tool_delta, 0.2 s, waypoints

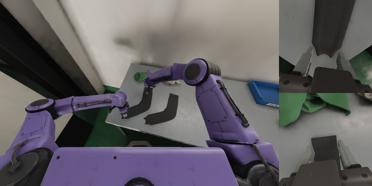R 92 674 508, 6 92 39, 99 -1 -12, 59. L -119 686 268, 0 100 0, 36 0 -93, 59. Base. Head 0 57. Camera 1542, 0 84 54, 100 0 0

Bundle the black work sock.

R499487524499504503500 L502501515500500499500 B500500500
